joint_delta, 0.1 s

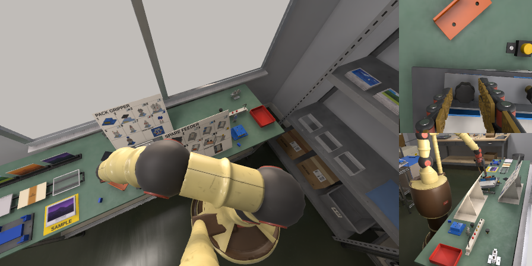R joints -70 8 61 71 -17 35 152, 273 545 113, 20 6 -98, 91 36 20, 38. Torso joints 255. Base. Camera 38 190 947, 47 -7 -88, -13 -99 1

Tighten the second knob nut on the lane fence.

R499504485514498497340500 B500500500
